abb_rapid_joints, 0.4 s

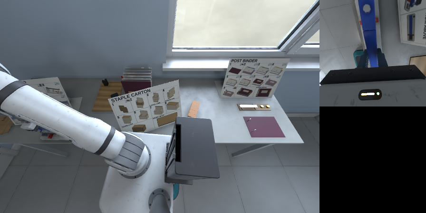R joints 14 41 101 0 39 -15, 594 -133 136, 0 0 -100, 1 -100 0, 22. Torso joints 556. Base. Head -85 58. Camera -70 81 793, 5 -53 -85, -100 -9 0
MoveAbsJ [14.1,40.8,100.6,0.1,38.7,-15.0], vmax, fine, tool0;
g_MoveTo 21.6;
Set_torso [556.1];
Set_base [0.0,0.0,0.0];
Set_head [-85.0,57.9];

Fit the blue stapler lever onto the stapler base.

MoveAbsJ [13.6,42.9,99.3,0.1,37.9,-16.9], vmax, fine, tool0;
g_MoveTo 0.1;
Set_base [-0.1,0.0,0.0];
